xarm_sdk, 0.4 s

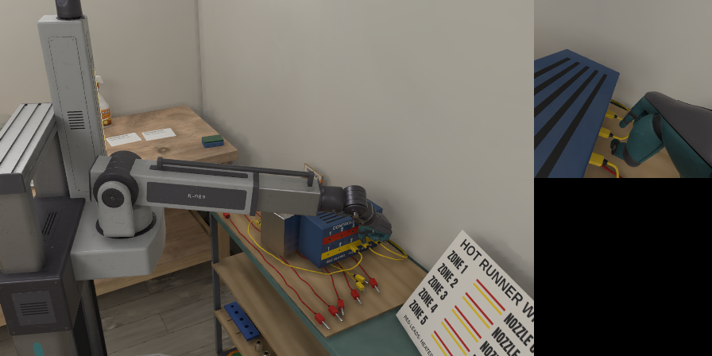R 760 14 943, -6 22 -97, 97 24 -1, 8, tips 16 28 122, 15 68 123, 6 36 86, -9 31 78, -18 32 70. Base. Camera 249 -1257 1884, 13 87 -48, 99 -14 1
arm.set_servo_cartesian([760.2, 13.7, 943.5, -179.4, -12.9, 103.5])
arm.set_gripper_position(77)
arm.move_thumb(15.6, 28.3, 121.7)
arm.move_index(15.0, 67.5, 122.8)
arm.move_middle(6.4, 36.0, 86.1)
arm.move_ring(-8.6, 31.3, 78.0)
arm.move_little(-17.9, 31.6, 69.8)
base.move(0.0, 0.0, 0.0)

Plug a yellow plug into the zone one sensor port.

arm.set_servo_cartesian([760.4, -8.6, 948.8, -179.2, -11.0, 85.7])
arm.move_thumb(15.9, 28.8, 121.5)
arm.move_index(15.1, 67.2, 122.9)
arm.move_middle(6.6, 35.8, 86.1)
arm.move_ring(-8.6, 31.2, 77.3)
arm.move_little(-17.5, 31.9, 70.3)
